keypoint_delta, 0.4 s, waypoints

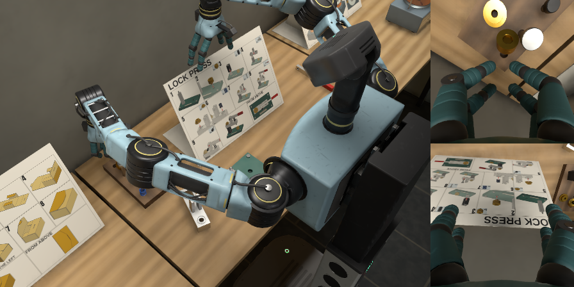R -13 822 1009, 0 100 0, -68 0 -74, 112, tips 19 -66 131, 19 66 131, -19 66 131, -19 -66 131. L -335 1057 833, 0 100 0, -9 0 -100, 17, tips 18 17 131, 19 -16 131, -19 -16 131, -19 17 131. Base. Camera 1156, 0 78 63, 100 0 0

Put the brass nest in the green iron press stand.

R503499498499499500499499500 L503512496494501468504501534t500517500i500482500m500482501r500517500 B500500500
